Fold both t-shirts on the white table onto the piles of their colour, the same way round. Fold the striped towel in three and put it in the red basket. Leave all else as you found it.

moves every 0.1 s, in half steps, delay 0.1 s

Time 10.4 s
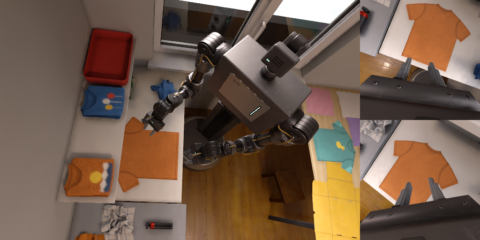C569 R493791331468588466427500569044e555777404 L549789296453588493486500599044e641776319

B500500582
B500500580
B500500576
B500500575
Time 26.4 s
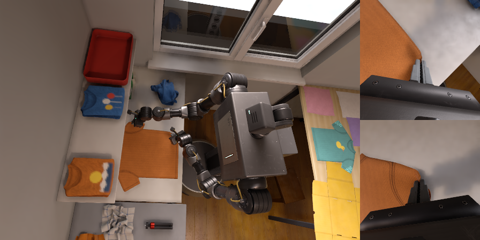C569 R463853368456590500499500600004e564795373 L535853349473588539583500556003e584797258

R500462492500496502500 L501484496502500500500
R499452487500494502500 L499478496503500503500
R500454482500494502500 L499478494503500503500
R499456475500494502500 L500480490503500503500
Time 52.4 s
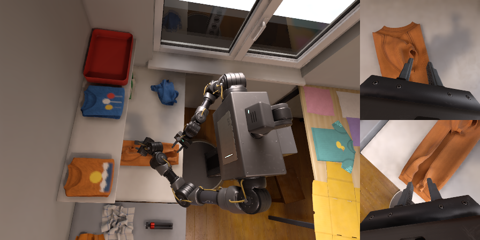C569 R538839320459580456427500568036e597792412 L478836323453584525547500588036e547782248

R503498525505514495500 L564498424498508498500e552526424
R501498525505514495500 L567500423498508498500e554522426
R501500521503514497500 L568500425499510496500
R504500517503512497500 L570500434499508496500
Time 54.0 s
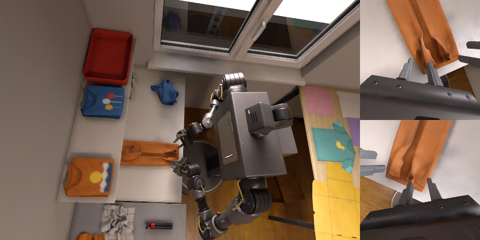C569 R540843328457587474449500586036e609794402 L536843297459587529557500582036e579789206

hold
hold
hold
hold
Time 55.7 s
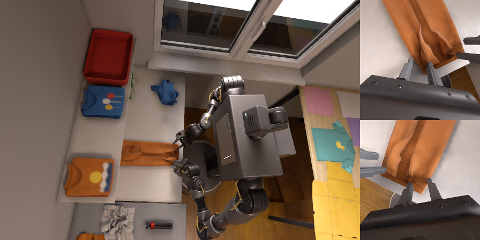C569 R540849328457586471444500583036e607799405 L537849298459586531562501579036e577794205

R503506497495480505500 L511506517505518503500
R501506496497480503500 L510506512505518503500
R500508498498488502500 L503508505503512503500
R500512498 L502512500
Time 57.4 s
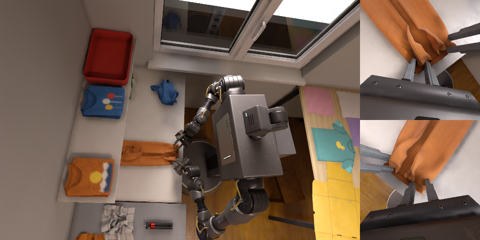C569 R541852327459583461432501573027e603796414 L540852302462583541573500568024e577793205

hold
hold
L498506498498500500504
hold
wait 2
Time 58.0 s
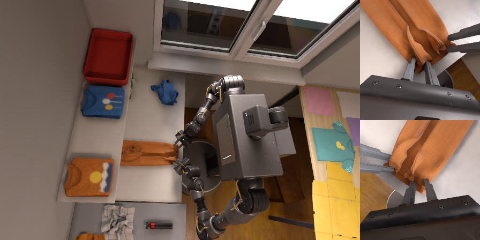C569 R541852327459582461432501573024e603796414 L540852302462583541574500568027e577793205

L498504498498500500496
hold
hold
R500506502502500500490 L498504500498500500490
R500506500502500500490 L500504500498500500490
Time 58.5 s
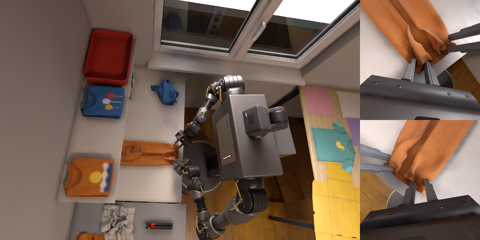C569 R541852327459582461432501573024e603796414 L540852302462583541574500568024e577793205

R500506500502500498490 L500504498500498500497
hold
R497506503502500500497 L498504498498500500500
hold
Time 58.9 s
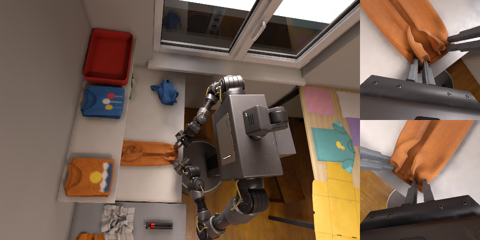C569 R541852326459583461432501573015e603796413 L540852302462583541573500568012e577793205

hold
hold
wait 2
R500506502502502498494 L498504500500500500494
R500506502502502498494 L500504500500500500494
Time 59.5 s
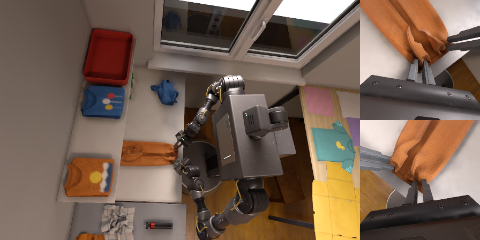C569 R541852326459582461432500573013e603796414 L540852302462583541574500568012e577793205

R500506502502500500494 L500504498498498500494
hold
L500506498498500500500
R500506502500500498500
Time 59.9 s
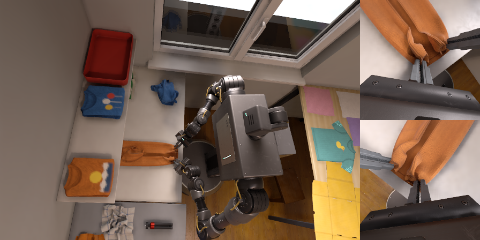C569 R541852326459582461432500573006e603796413 L540852302462583541573500568005e577793205

L500504498498500500490
hold
hold
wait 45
R491488502 L490486498500500500500
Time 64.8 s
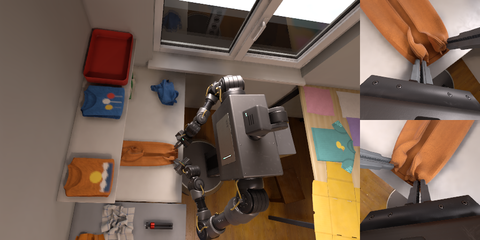C569 R541852326459583461432501573006e603796414 L540852302462583541573501568004e577793205

R481468502500500502500 L482468500502500500500
R473452500499500504495 L475452501e475488492
R471446500 L471446500502500502500e471486493
R469448501498500502500 L469448501503500503500e468486497
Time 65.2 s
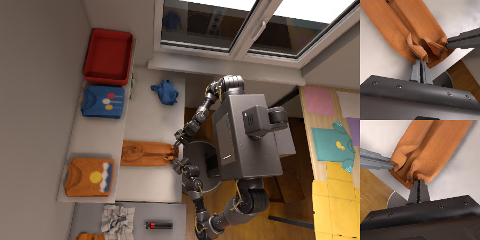C569 R538846327458582461432500573003e601796414 L537846302461582541574500568004e574792204

R467452501498500502500 L467454503e469488501
R463458502495502503500 L463458502503498503500e469490503
R458462503495504505500 L457462501503498505500e470488504
R454464502495504505500 L454464502505498505500e470488504
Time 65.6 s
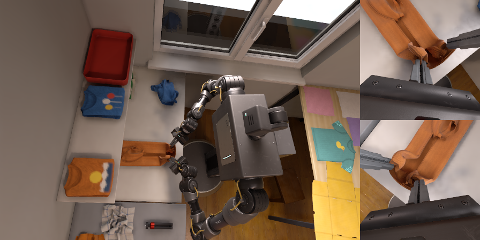C569 R530836327456580460432500574002e592795417 L529836302459581543573500568004e568789204

R449466501497502505500 L450464503505496503500
R446472502497502505500 L446470502505496503500
R444474502495504505500 L442474501505496505500
R444480502495504505500 L442480501505496505500
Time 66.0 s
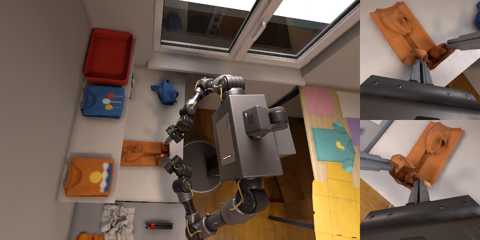C569 R520828327452577458434500575002e580794419 L519828303456578545571500570004e561787205

R444486502495502505500 L444486502505496505500
R444494502495504505500 L445494500505496505500
R442502501495504503500 L443502499505496505500
R442506501497504505500 L443506497505496505500e485492505
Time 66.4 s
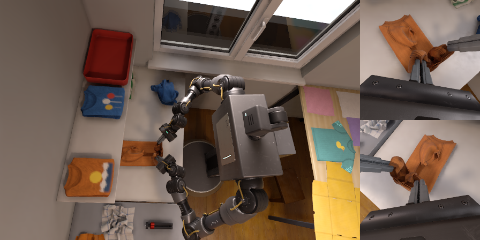C569 R508826328448574457436500577002e571792419 L507826303452574546569500572004e557785206

R444508502497504505500 L445508498503496505500
R467506501 L466504498
hold
R500498500
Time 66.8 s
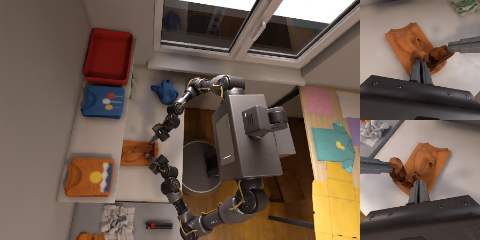C569 R497827328445571456438501579002e568792416 L496827303449572547568501574004e554784207

hold
hold
L500502500
hold
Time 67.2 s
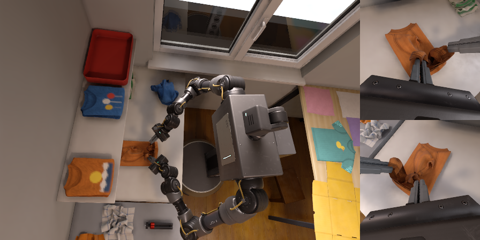C569 R497827328445571456438500579002e568792416 L496827303448572547568501574004e554784207

R494502501500502500500 L492502498502498500500
R477504501500504502500 L477504493503496503500
R463508502497504503500e485498495 L461508489
R454510502497502503500 L454510487502498502500
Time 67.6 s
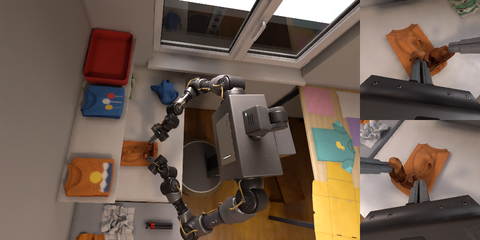C569 R495827328444571457439500579002e567792416 L494827302447571547567500575004e554784207

R450510503497502503500 L449510489503496503500
R450510503497504503500 L451510491503496503500
R452512504 L452512493502496502500
R454514504500504502500 L453514498502496502500
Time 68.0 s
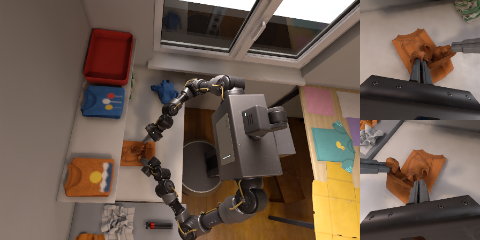C569 R484830329442569457441501581002e563792414 L483830300445569547565500576004e552783209

R454518502500504502500 L454516502
R452520502500504502500 L454518502500496502500e479494522
R454522502500504502500 L454520502
R456522502 L455524500502496500500
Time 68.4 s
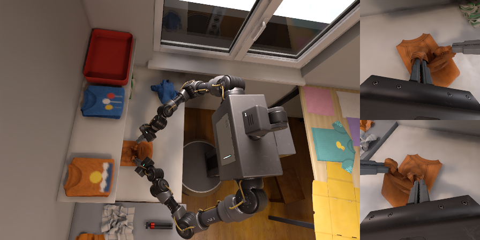C569 R474834329440568458443500582002e558792410 L473833300443568546563501577004e548782213

R458520503500504500500 L457522501502496500500
R458520503500506500500 L459520501500496502500
R459520501 L459518501500496502500
R461520501 L461520499
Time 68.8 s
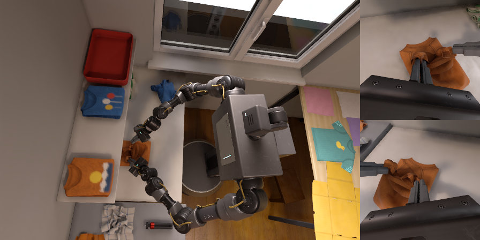C569 R465838330438567459445500584002e554792405 L463838301441567545561500579004e544781219

R459518501500502500500 L461520501500498500500
R461520501 L459520501
R461518501 L461518501498498498500
R465518502 L465516500
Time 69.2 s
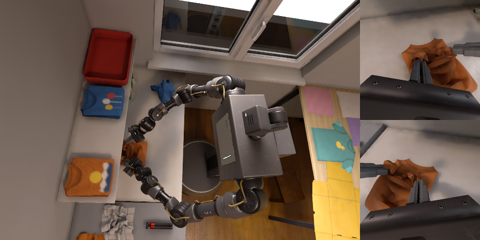C569 R456843330438567460446500584002e548791400 L455843301441567544560501580004e540780226

R467516503500502498500 L467516499
R475514501 L473514500498498500500
R482508500 L481508502
L492504500
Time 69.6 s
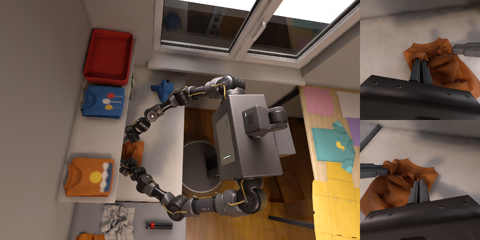C569 R449846330438568460447501585002e543789395 L448846301441568543560501580004e536778234

hold
hold
hold
hold
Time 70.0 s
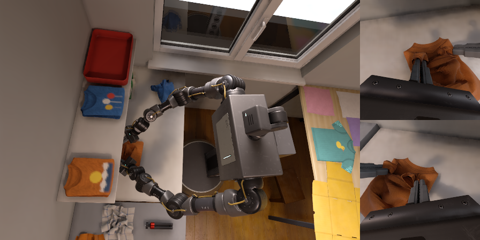C569 R448847330438568461447501585002e542789395 L447847301441568543559501581004e535777235

L500502498
R500500502 L500502498
hold
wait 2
R494504501502500500526 L494504501500500500524
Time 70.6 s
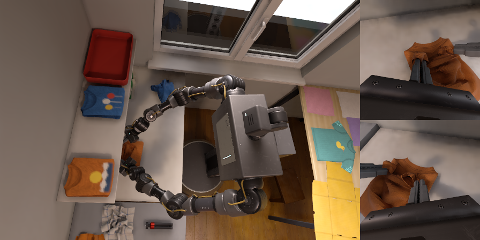C569 R448847330438568461447501585002e542789395 L447847301441568543559501581004e535777235

R490508500 L490508500
R485508501 L486508499
R483506502 L484506498
R475504503 L475504501
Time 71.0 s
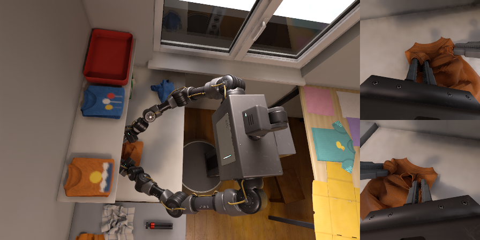C569 R446848330438568461447500585016e541788393 L445848301441568543559501581022e534777238

R468502505 L467502499
R466500507 L465500500
R474498508 L470498497
R489486514500502500500 L487486495500498500500
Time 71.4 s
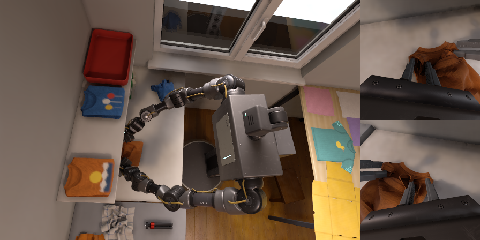C569 R440849331438568461447500585029e536786390 L438849301441568543559501580028e530772246

R503472521500506500500 L502470490500496500500
R515462526500506500500 L517462489500494500500
R522458530500504498500e520498550 L520460492500494500500e513510441
R532466540503506495500 L525470499499490496500
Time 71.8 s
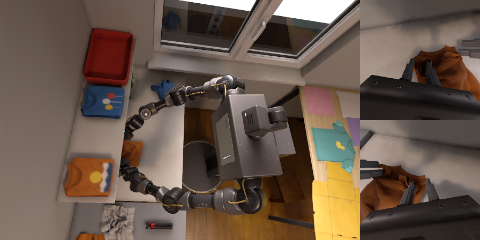C569 R439844335437568463449500586028e537786394 L438844299440568541557501582028e530773240

R543478547504508491500 L531482509495486493500
R558482552505508489500 L542490516496484491500
R571482557505508489500 L549490519496484491500
R579484557505508489500 L552492522494484490500
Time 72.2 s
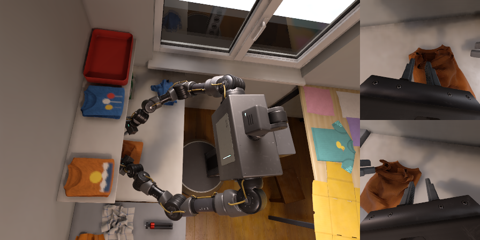C569 R448838345439573468454501589028e544786406 L445839300439572534549500587028e534775234

R578486554507508489500 L550492522494484490500
R569490548507508487500 L545496520496484491500
R555494539505506489500e521492535 L535498516496486491500
R532496524504504493500 L521500509497492493500
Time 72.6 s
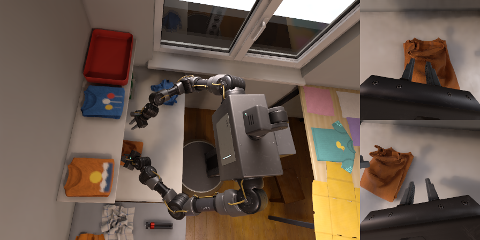C569 R465834357444579475460500591028e554786417 L456837304441577524538500592028e538780235

hold
L500500500
hold
hold
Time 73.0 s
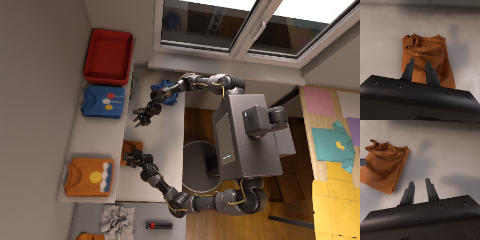C569 R469834360446581477461500592028e555785420 L458837306443579521535500594028e539781236

hold
L500498502
L500498502
L500500502
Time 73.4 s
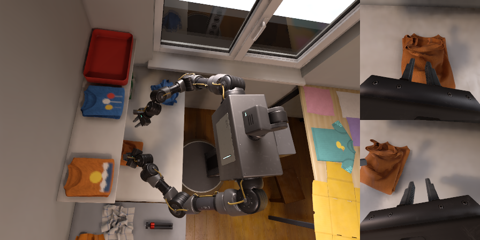C569 R469834360446581477461500592028e555785420 L458837306443579521535500594028e539781237

hold
hold
hold
R508498508501502496508 L506502508498492491540
R517498516501504494500 L511506515496484483540
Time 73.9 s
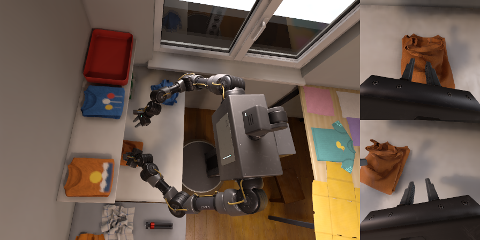C569 R469834360446581477461500592028e555785420 L458837306443580521534500594028e538781237

R520498521501504494500 L516510522494482480540
R523496524502504492500 L517512526494482480540
R523494524504504493500 L519512527496484481534e493488560
R523494524504504493500 L518512522497484479500e491484557
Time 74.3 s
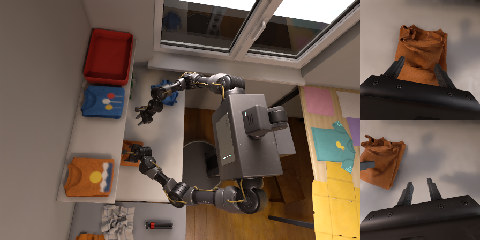C569 R474833364450584480464501593036e556784422 L461839311453588511522500598084e538780248

R525496524504506493500 L515512516495482478500
R527496525504506493500 L512512511494484480500
R526496522502504492500 L508514508496490489500
R526496520502504492500 L505520505499496496500
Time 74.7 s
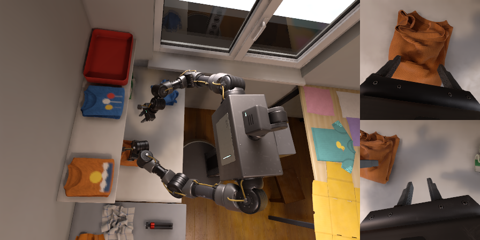C569 R479832370453587484468500595036e556783424 L464842314466594503510500599096e536777260

R525498518504500493500 L504524501
R525496516503496495500 L502526500
R525496516501494496500e502480527 L502526500
R527498516501494496500e498472534 L500520500
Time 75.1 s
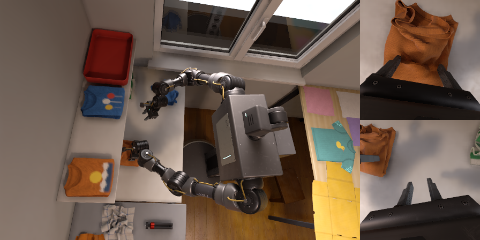C569 R485831373457589485467500595036e557781427 L465848315466594503509500600096e536776263

R528498514501494494500e497470532 L500516500
R524498512501494494500e496474526 L500514500
R520498511501494494500e497478522 L500510500
R519498508501494496500e496480518 L500508500
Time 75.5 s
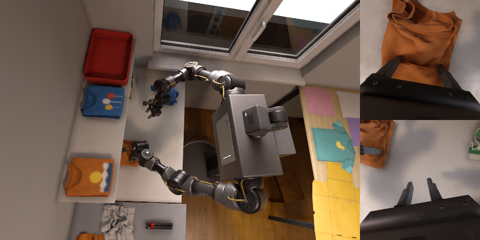C569 R490831376461591484463500593036e557775434 L465851315466594503509500600096e536776264

R511498507
R503500503500498498500
hold
hold
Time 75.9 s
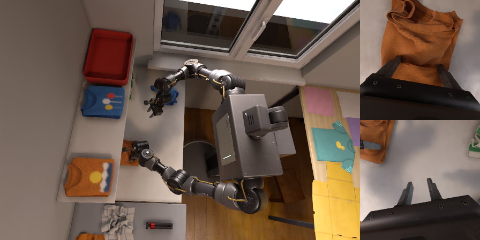C569 R492830378463591484461500592036e557773437 L465851315466594503509500600096e536776264

L518504494499506496500
L533504491498510489500
L541504489499512487500
L542504487499514487500
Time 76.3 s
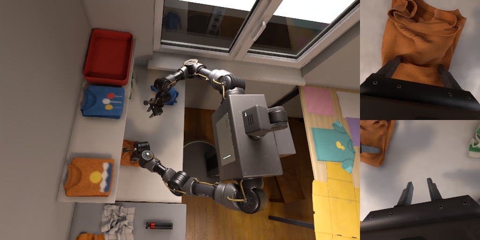C569 R492831378463591484461501592036e556772437 L469851314470595504514500599096e537777262

L542504487499514487500
L542504487497512487500
L543504489497512487500
L543504489497514487500
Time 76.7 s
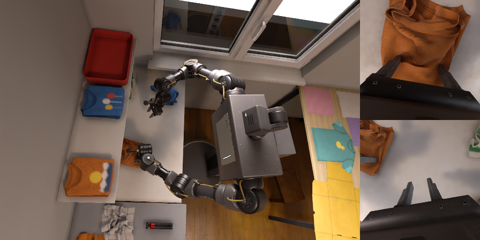C569 R492831378463591484461501592036e556772437 L478852312479598505523500597096e541781259

L544504487497514487500
L542504487496512489500
L544506487494512488500
L542504487495514487500e509506506
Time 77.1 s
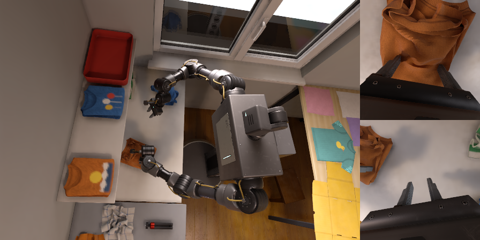C569 R492831378463591484461501592036e556772437 L486852310487599504533500595096e544785259

L544504487495514487500e508504510
L544504487494514488500
L541504489494512488500
L538504488494512488500
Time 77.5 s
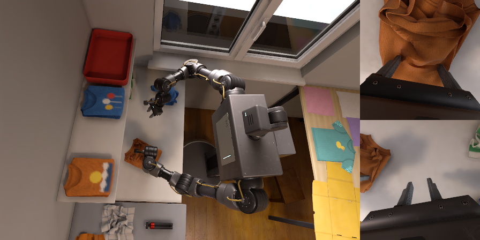C569 R492831378463591484461501592036e556772437 L495852307495600502542500591096e547786261

L526504492e515508514
Le511506507
hold
hold
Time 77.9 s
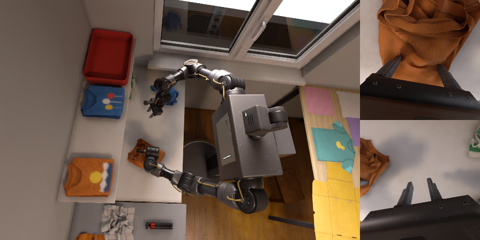C569 R492831378463591484461501592036e556773437 L499852306499600500546500589096e550788263

hold
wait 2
R502500498500502502500 L504504493500514498500e504502499
R505500497500504502500 L504504484500528498500e507504497
R509498498 L502504482498534500500e507506495
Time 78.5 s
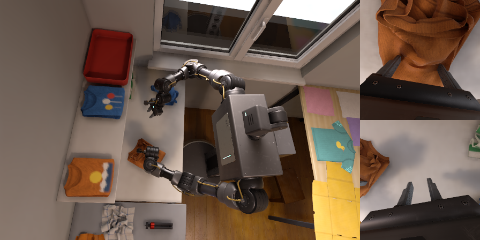C569 R492831377462591484462500592036e557773437 L499852305500600500552500586096e550788263

R509498496500504500500 L500504482498534500500e506506493
R509500498 L500502482500534500500e506504493
R507500495500504502500 L500504482500534500500e506504493
R509498498500504502500 L498504483500534500500e504504493
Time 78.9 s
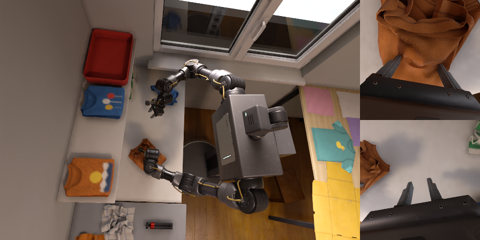C569 R494830377461591485464500593036e557773437 L499852302500600500571500570096e552789263

R511498496500504502500 L497502485498534500500e501502494
R509500498 L497504485498534500500e501502494
R509500496500504500500 L497504485500532500500e502502492
R511500496500504500500 L497504487500534500500e502502492
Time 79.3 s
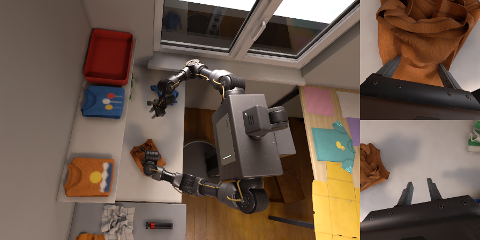C569 R496830376460590486467500594036e559774437 L499852300500600500586500551096e552789262

R511498496500504502500 L496504489500534500500e501502494
R511498496 L494502488500534500500e499502494
R511498496500504500500 L494502488500534500500e499500494
R511500496500504500500 L494504490498534500500e497500493
